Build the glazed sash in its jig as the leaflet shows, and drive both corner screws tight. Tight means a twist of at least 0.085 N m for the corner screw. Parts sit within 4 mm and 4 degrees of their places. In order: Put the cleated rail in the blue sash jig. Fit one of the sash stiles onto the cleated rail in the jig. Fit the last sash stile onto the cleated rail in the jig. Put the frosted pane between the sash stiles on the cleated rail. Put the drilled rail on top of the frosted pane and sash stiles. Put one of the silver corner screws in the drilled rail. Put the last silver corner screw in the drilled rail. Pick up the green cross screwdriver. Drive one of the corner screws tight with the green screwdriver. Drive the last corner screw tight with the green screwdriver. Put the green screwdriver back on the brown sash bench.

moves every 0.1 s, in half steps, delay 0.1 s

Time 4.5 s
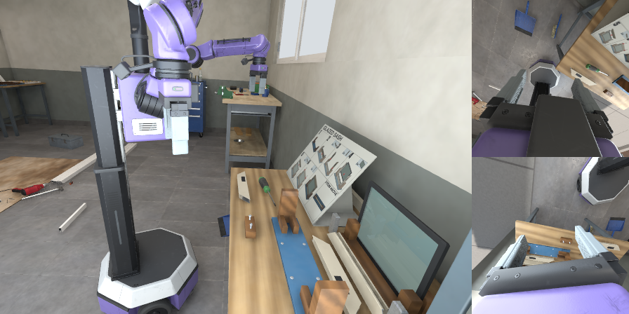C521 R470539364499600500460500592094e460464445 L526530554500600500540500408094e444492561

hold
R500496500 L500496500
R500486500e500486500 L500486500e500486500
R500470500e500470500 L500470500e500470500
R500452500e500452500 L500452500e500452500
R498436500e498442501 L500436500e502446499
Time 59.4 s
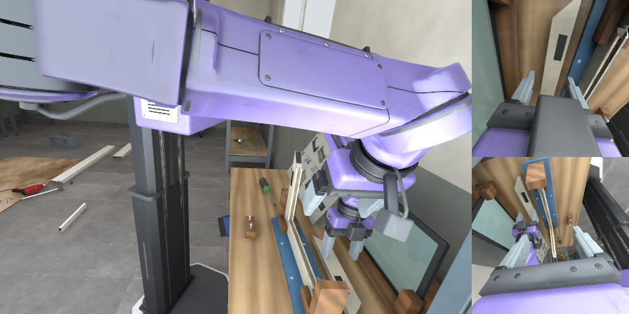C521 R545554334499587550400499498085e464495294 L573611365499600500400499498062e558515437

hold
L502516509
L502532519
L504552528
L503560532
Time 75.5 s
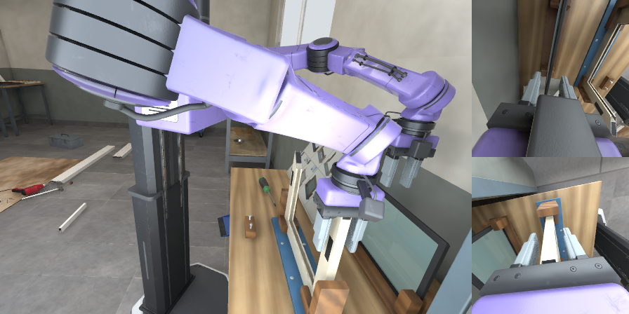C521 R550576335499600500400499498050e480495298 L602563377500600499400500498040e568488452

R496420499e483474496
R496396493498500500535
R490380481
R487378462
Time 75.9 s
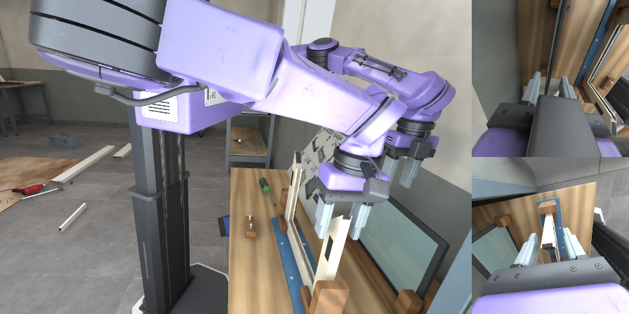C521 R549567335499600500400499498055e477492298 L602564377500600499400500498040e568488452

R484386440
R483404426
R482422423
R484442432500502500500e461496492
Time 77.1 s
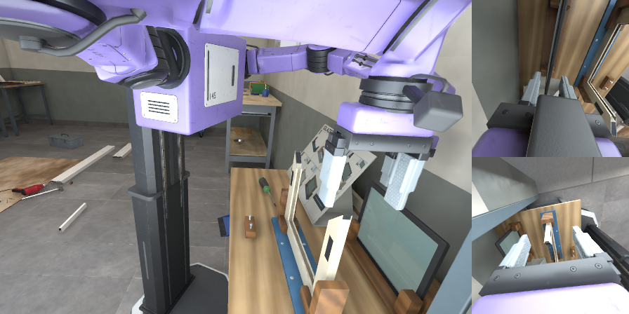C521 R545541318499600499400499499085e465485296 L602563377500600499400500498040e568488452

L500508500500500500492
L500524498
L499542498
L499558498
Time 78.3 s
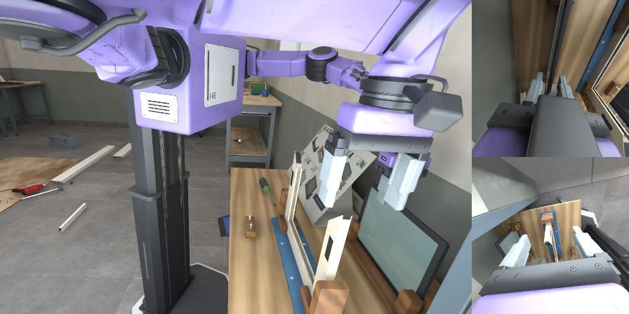C521 R545541318499600499400499499085e465485296 L602576377500600499400500498032e567495449

L500500500500500500468
hold
hold
hold
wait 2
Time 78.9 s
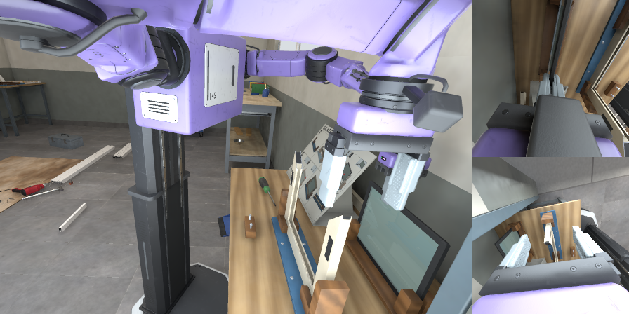C521 R545541318499600499400499499085e465485296 L602576377500600499400500498007e567495449

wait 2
L500490500
L502474500
L502448500e504480509
L502416500
L500400502
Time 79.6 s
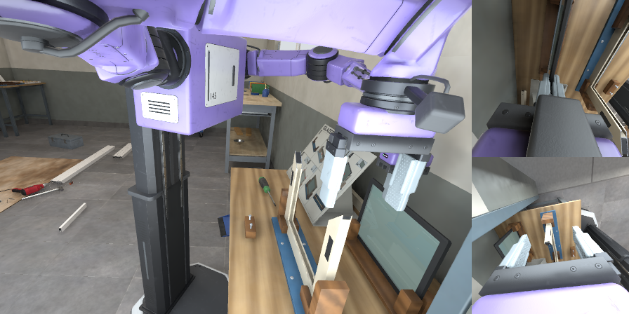C521 R545541318499600499400499499085e465485296 L602573377499600500400499498008e567494449

L502392500
L502406500
L502426499
L501450496
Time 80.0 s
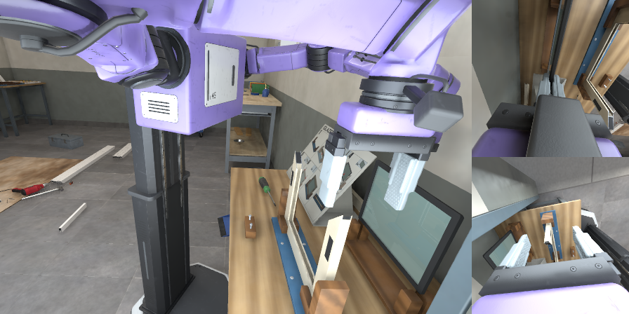C521 R545541318499600499400499499085e465485296 L602559377500600500400500498008e567487451

L500470498
hold
hold
hold
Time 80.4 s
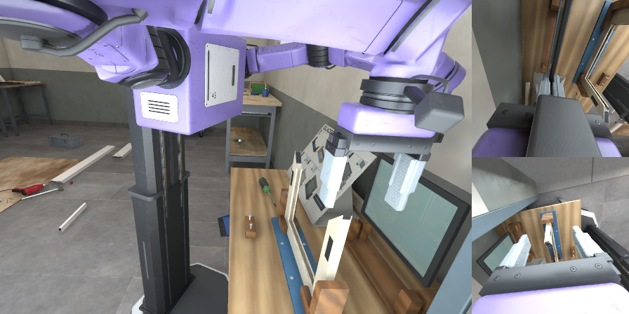C521 R545541318499600499400499499085e465485296 L603554377500600500400500498008e567484451

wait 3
L498478501
L494456501
L485424503496500501500e500464516
L470400503e497450522
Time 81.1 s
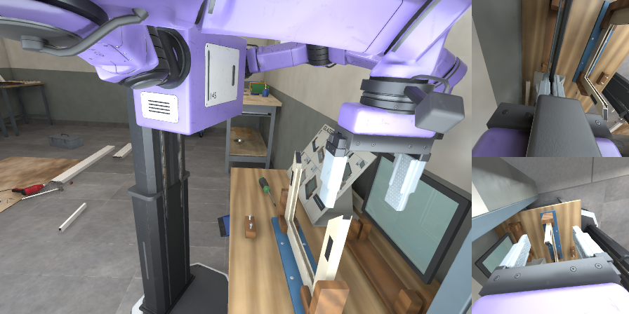C521 R545541318499600499400499499085e465485296 L602551377500600500400500498008e567483452

L447384506e494436532
L426378507498500500500e488426532
L408384506
L398392506
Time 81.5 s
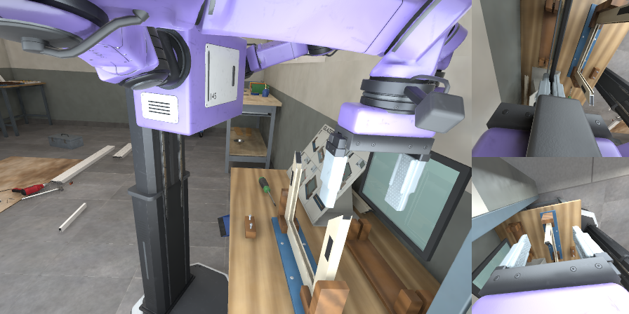C521 R545541318499600499400499499085e465485296 L595536377499600499400499498008e566475455

L392396505
L389398506
L385404509e467430527
L382414512e467438525
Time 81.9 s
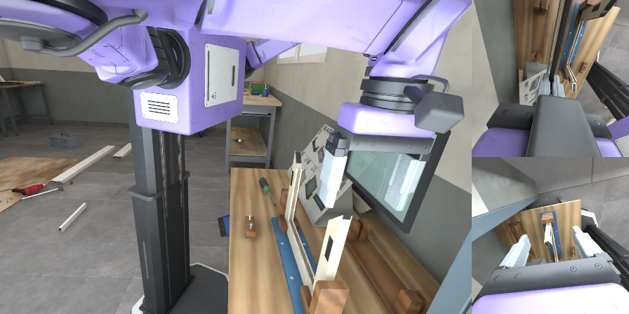C521 R545541318499600499400499499085e465485296 L580521378499600499400499498008e562463460

L376436511e470448522
L374462509e471456516
L381490506e477466509
L392508505e483476504
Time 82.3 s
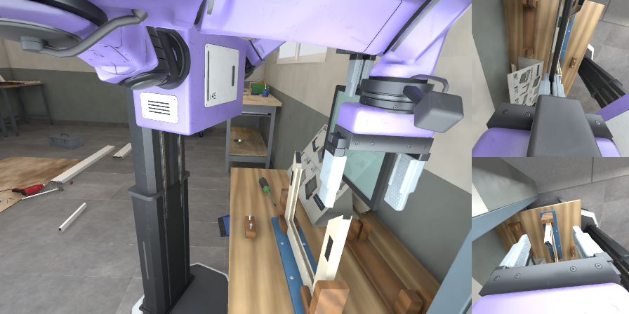C521 R545541318499600499400499499085e465485296 L562512379500600499400500498008e557454463

L417514504
L439512504
L464506504
hold
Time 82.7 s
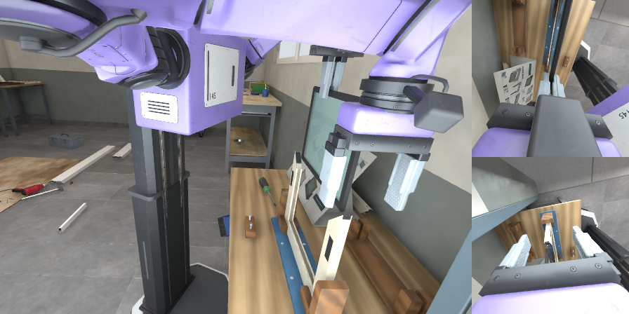C521 R545541318499600499400499499085e465485296 L550514380500600499400500498008e555451464

hold
hold
hold
L500506500
L500516498
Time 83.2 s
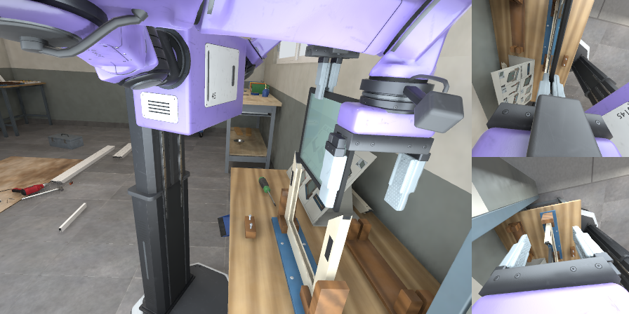C521 R545541318499600499400499499085e465485296 L549514380499600500400499498008e554451464

L502526500500498498500
L504530501
L502534500
L500538500498500500500
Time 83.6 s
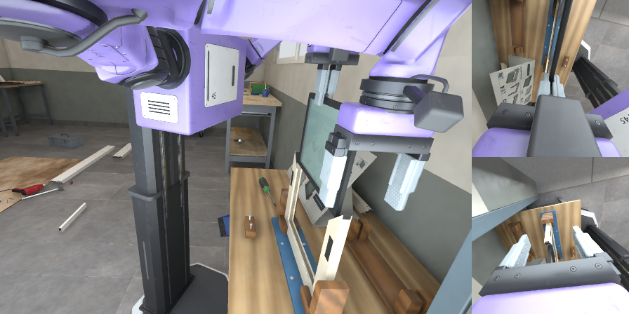C521 R545541318499600499400499499085e465485296 L549518380500600500400500497008e555452463

L500546502e515522496
L501554502
L501570502
L500584502
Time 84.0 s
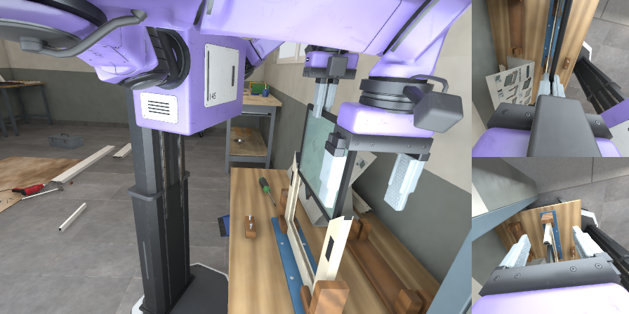C521 R545541318499600499400499499085e465485296 L549526380500600500400500497008e557454463

L498596501e523540481
L497604503
L497606503
L497608505
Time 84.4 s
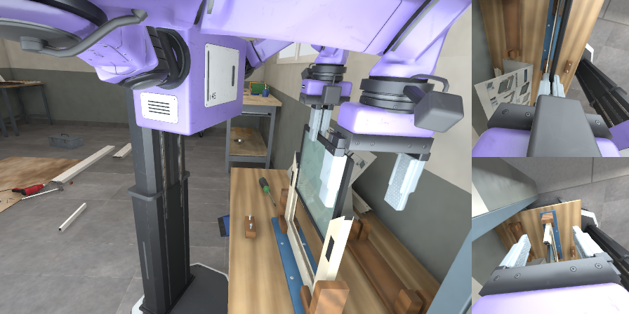C521 R545541318499600499400499499085e465485296 L549540380500600499400500497008e560459460

L497604503e519550474
L498600501
L500582500
L500566500
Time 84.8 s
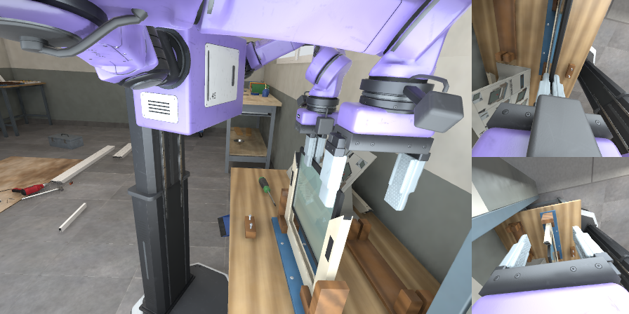C521 R545541318499600499400499499085e465485296 L549556380500600499400500497008e563466457

L502550500
L500540500
L501534502
L501530502
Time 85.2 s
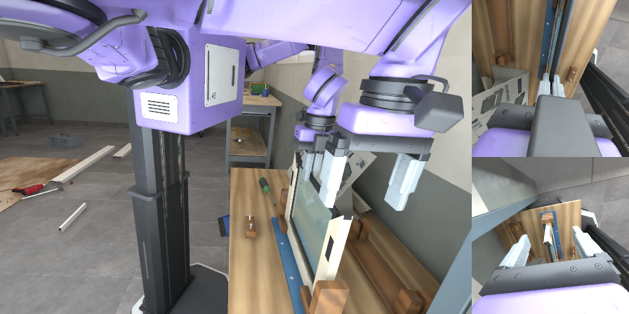C521 R545541318499600499400499499085e465485296 L549565380500600500400500498008e564471454

L501520502
hold
L500502500
hold
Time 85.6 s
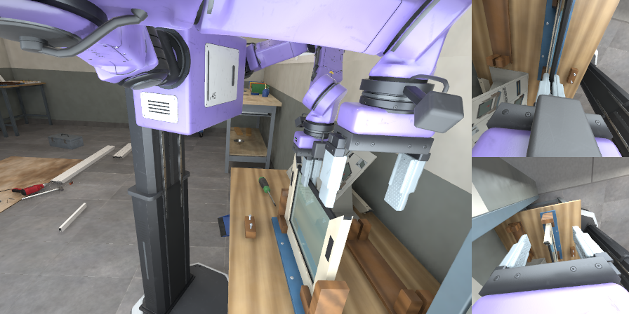C521 R545541318499600499400499499085e465485296 L549568380500600499400500498008e564473453

hold
L500502500502500500533
hold
hold
hold
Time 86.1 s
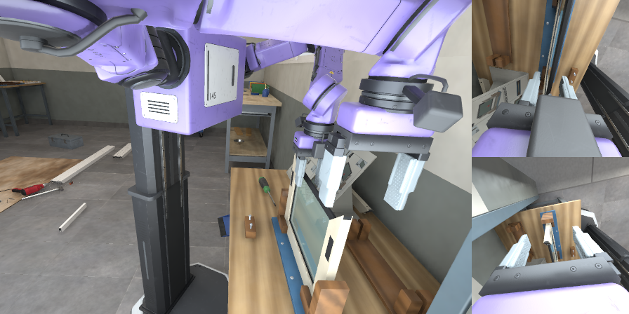C521 R545541318499600499400499499085e465485296 L550568380500600500400500498041e564473453

R491500504500500500461 L500492500
R477500511 L500476500e500492508
R459500517 L496454501498500500540e498478516
R444500526 L489430503500500500540e493466521
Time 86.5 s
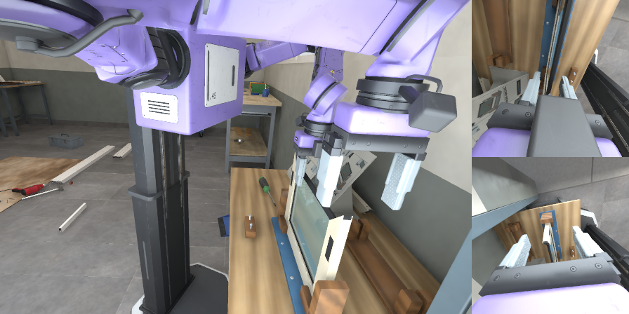C521 R544541319499600499400499499085e464485295 L550567380500600500400500498041e564473453

R440498527 L475414508500500500540e488452524
R447498524 L462406513500500500511e482444524
R463498518 L453408517e479442526
R479500509 L449422523e479448526
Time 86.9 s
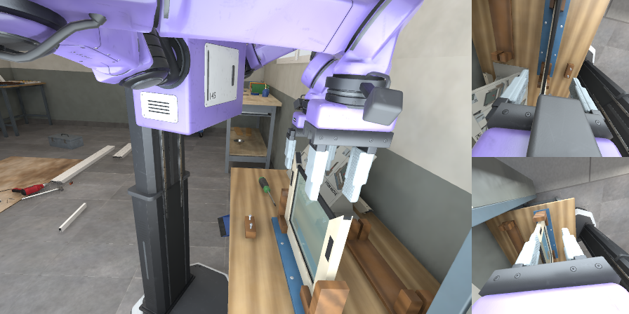C521 R535541322500600499400500499046e457486295 L546555381500600500400500497085e563467456

L453438524e480458522
R498500501 L462454520e486468517
L472468514e489478510
Le493488504
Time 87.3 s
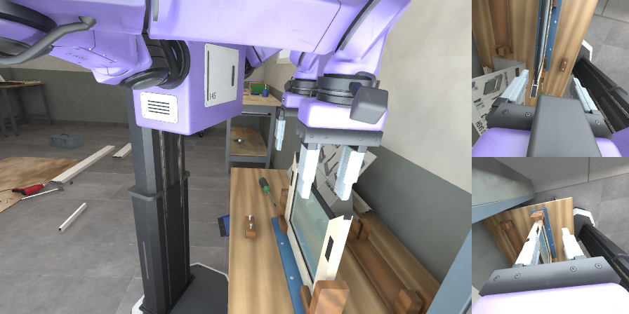C521 R534541323499600499400499499046e455487294 L539545384500600499400500498085e560460460

hold
hold
hold
hold
B500500503
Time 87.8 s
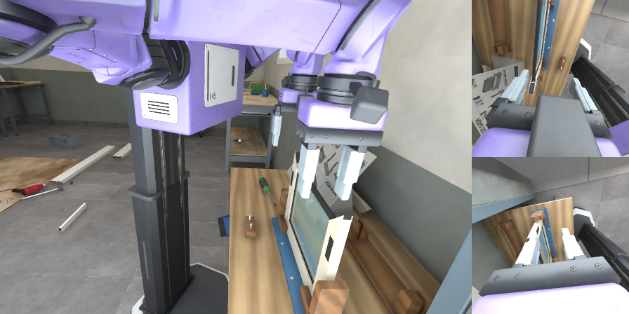C521 R534541323499600499400499499046e455487294 L538544385500600500400500498085e559458461

B501500513
B503500528
R503500503 B505500543
L505502503 B506500556
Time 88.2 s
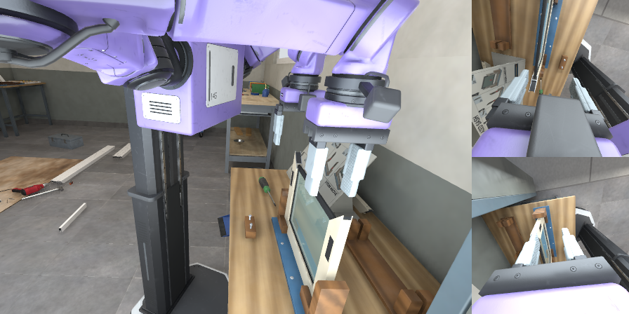C521 R539541326500600499400500494046e460487294 L540544388500600500400500493085e558458464

B507500566
L503500505 B508501575
B508501579
R500498502 B508501581
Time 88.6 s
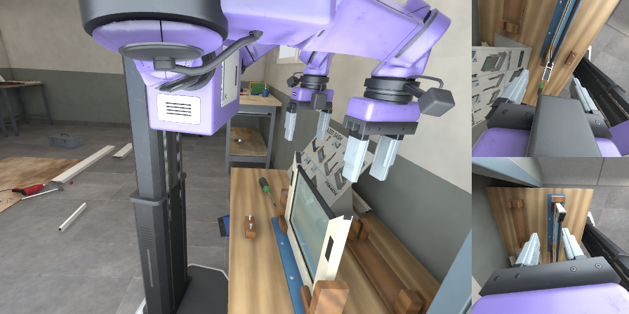C521 R560541342500600499403499475046e487487295 L550544403500600500403500474085e554458479

B508501579
B508501575
B507501567
B505501557
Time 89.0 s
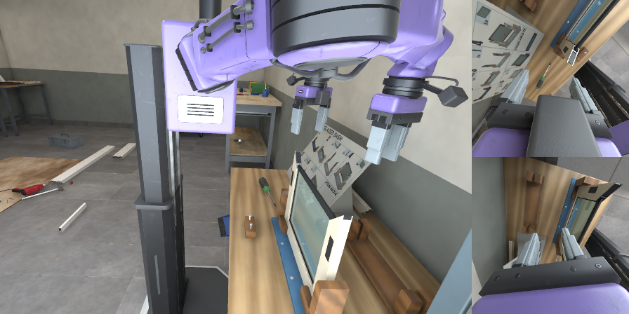C521 R580541364500600499411499455046e519487303 L557544422500600499411500454085e544458498

B504500545
R497500497 L497500497 B503500531
B502500516
R499500496 L499500496
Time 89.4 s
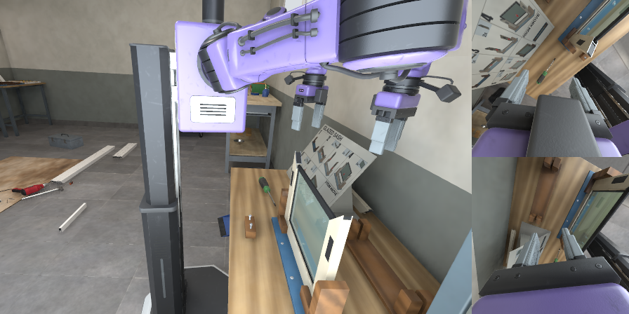C521 R588541378500600499416499445046e537487311 L558544433500600499417500445085e536458507

R499500496
hold
hold
hold
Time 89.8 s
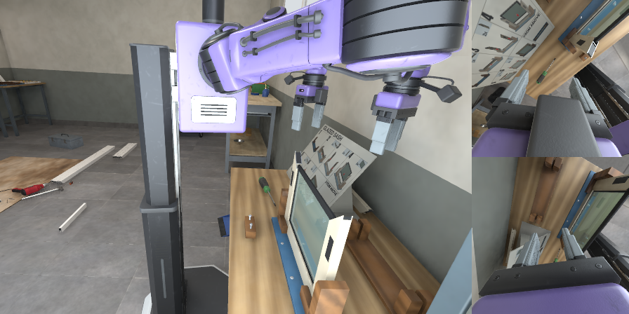C521 R588541377500600499416499445046e537487312 L558544432500600500417500444085e535458507

hold
hold
hold
R510518509506504499500
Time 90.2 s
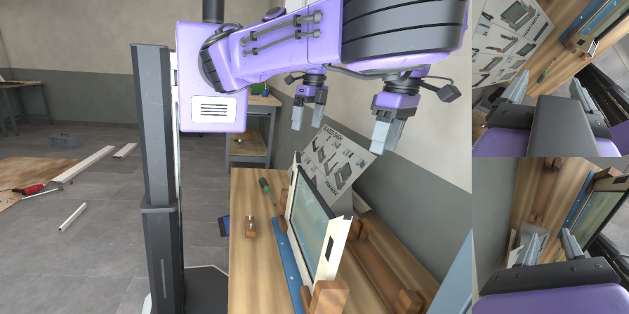C521 R588541378500600499416499445046e537487311 L558544432500600500417500444085e535458507

R522538520514508501500
R539568532526516502500
R554588542534520504500
R565604547542524504500
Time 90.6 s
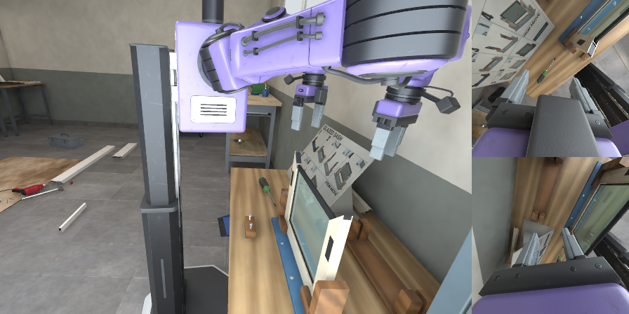C521 R591547380499600506414502449046e539488312 L558544432500600500417500444085e535458507

R570610552545526503500
R576616553547528501500
R577618556547528501500e535554525
R578618558549530502500e536562531
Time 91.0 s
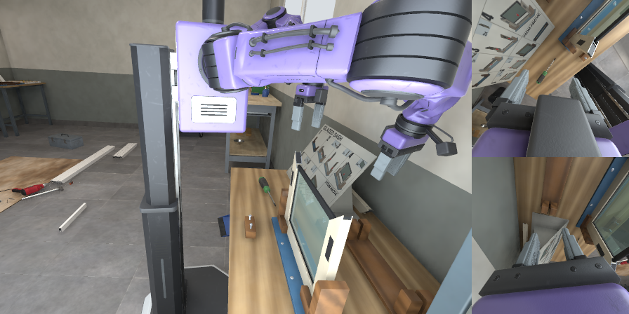C521 R601563388498596528408510462046e543493315 L558544432500600500417500444085e535458507

R578618562549530502500e540568539
R575612564547528501500e541574545
R569606564543526500500e536576548
R558594568537524501500e533574551
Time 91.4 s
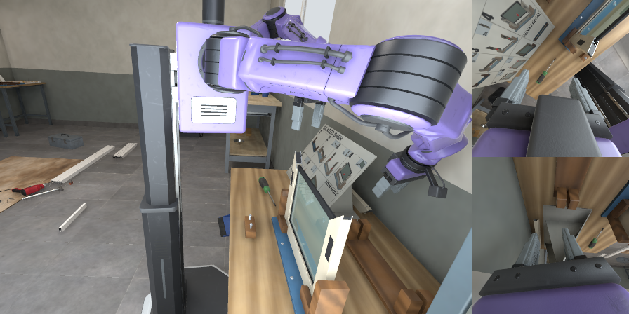C521 R612580397502587550404515478046e549502320 L558544432500600500417500444085e535458507

R547582571531520499500e528570552
R539570575527518500500e528566556
R534562578523514499500e527562560
R532556582520514501500e520560561
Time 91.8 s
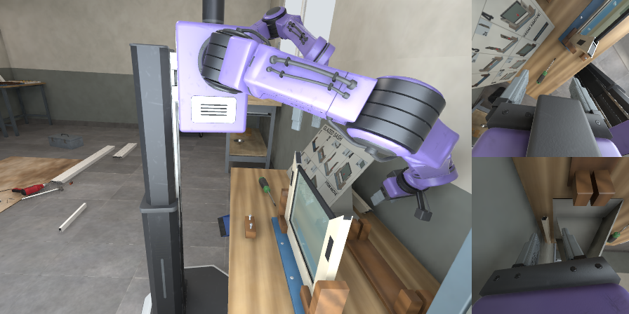C521 R619592407506578563402516490046e554513328 L558544432500600500417500444085e535458507

R527552583516512500500
R521542573515510499500
R516532560510508500500
R509520537
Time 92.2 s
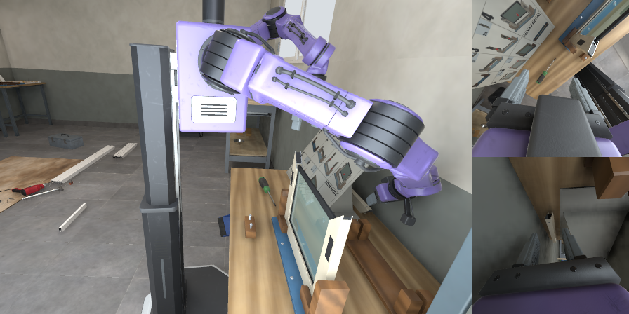C521 R623600419510572569401516497046e557521337 L558544432500600500417500444085e535458507

hold
hold
hold
hold
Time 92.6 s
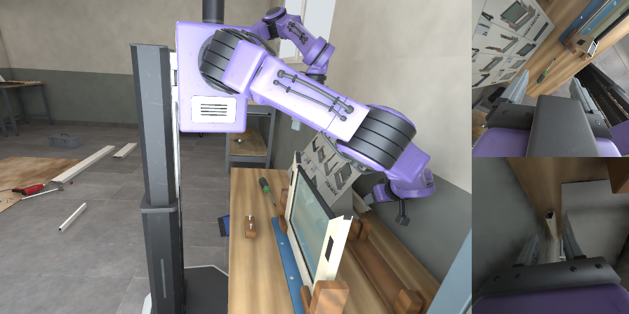C521 R624601422511571570401516499046e558524341 L558544432500600500417500444085e535458507

R501512513502500500494
R502524525
R503536538
R502540544
R502540544
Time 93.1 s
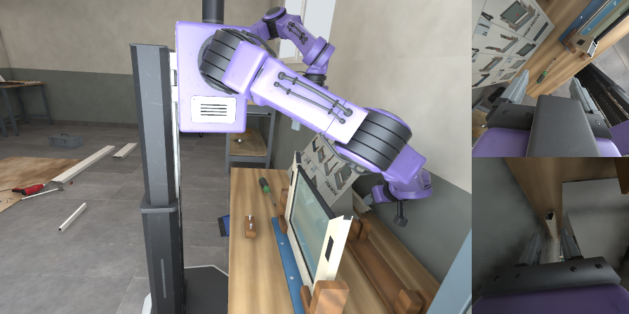C521 R625604425510570571401516499040e559526344 L558544432500600500417500444085e535458507

R502538542499500498500
R503536538
R503536538
R502532533
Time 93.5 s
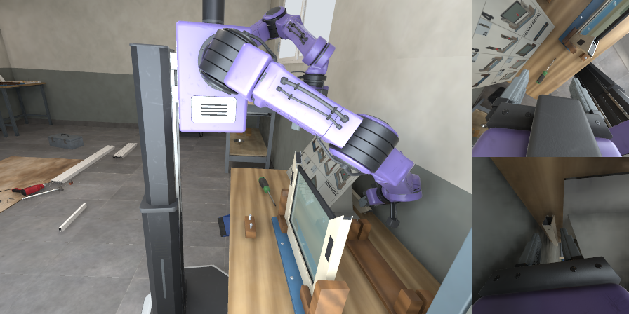C521 R625610431511570570401516499040e560530351 L558544432500600500417500444085e535458507

R499528529
R499520520
hold
hold
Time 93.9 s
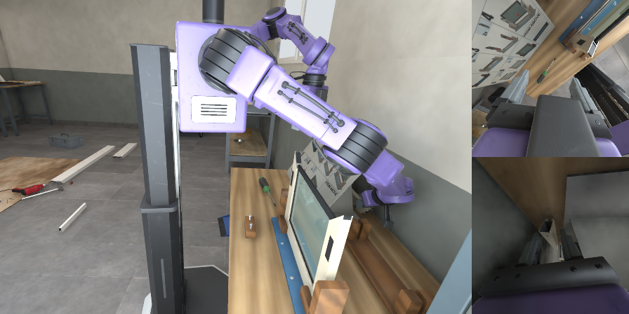C521 R625614436511570570401517499040e560533358 L558544432500600500417500444085e535458507

hold
hold
R500500500500500500460
hold
hold
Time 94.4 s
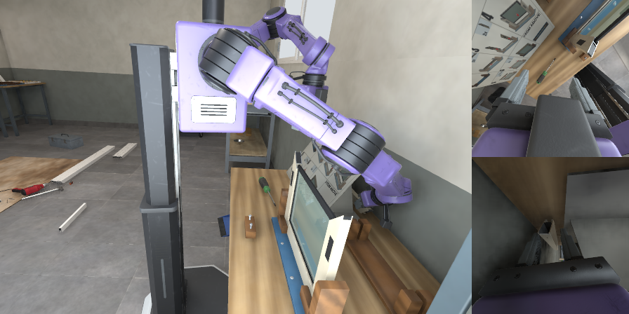C521 R625615436511570570401517499034e559533359 L558544432500600500417500444085e535458507

hold
R499490496
R500476492
R499456487
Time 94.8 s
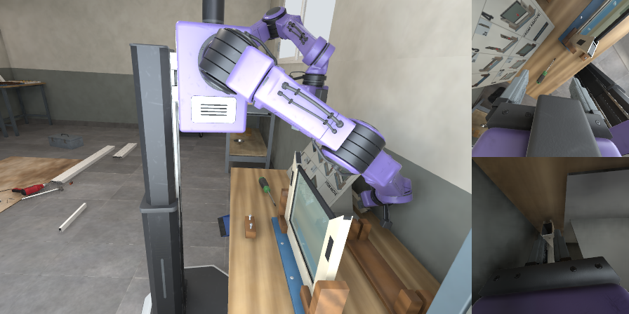C521 R625615436511570570401517499017e559533358 L558544432500600500417500444085e535458507

R500440484
R496436483
R497442485
R497458489
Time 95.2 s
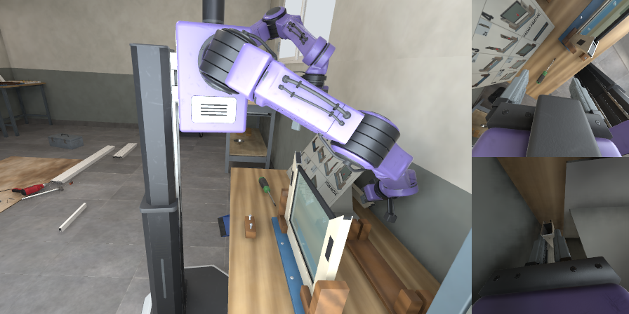C521 R625607434511571570401517499017e561528353 L558544432500600500417500444085e535458507

R497474495
hold
hold
R500498500502500500500
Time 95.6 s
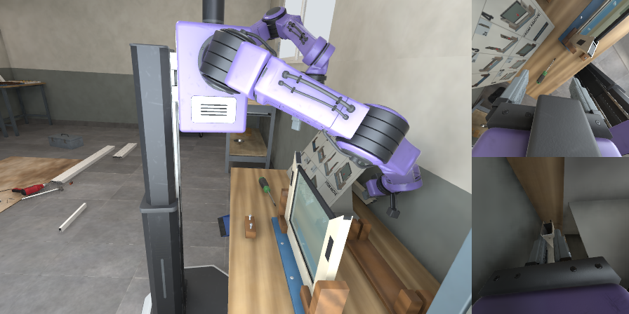C521 R625603433511571570401517499017e561525349 L558544432500600500417500444085e535458507

R500498500
hold
hold
R498484483 L489492485498502500500
R498470465e489488460 L477484468495504497500
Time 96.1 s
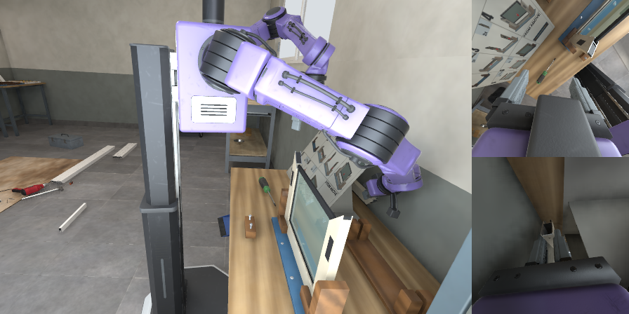C521 R625603433511570570401517499017e561525349 L558544432500600500417500444085e535458507

R498448442 L456472442489506493500
R498434425 L441464420486508490500
R496422417 L428452400482510489500e488474458
R492418416 L420446388480512489500e488472450
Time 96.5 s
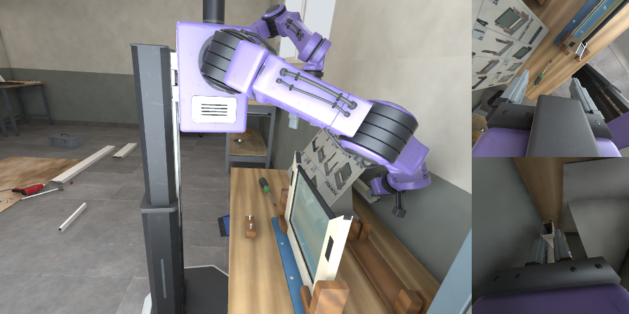C521 R625597427511571570401517499017e560521342 L554541426502600496416500446085e534456505

R491412420 L417444385478512488500e486472447
R489404425 L418446389478512488500
R490388432 L425452402480510491500
R488372439 L434458414483510492500
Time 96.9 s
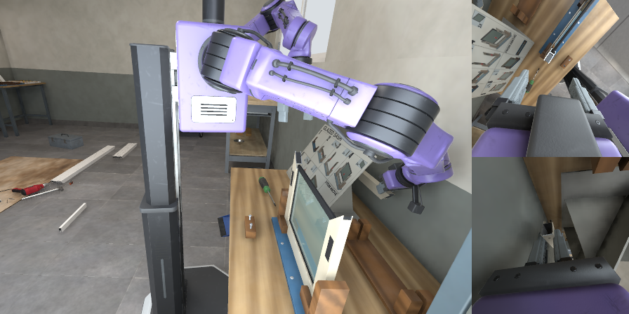C521 R624585414511570570401517499017e555514330 L543533409508599486413500451085e532451497

R487358452 L448468434487508495500
R487350462501500502500e466444453 L460476451489506495500
R489346470e467446459 L476486472
R488346472e469454466
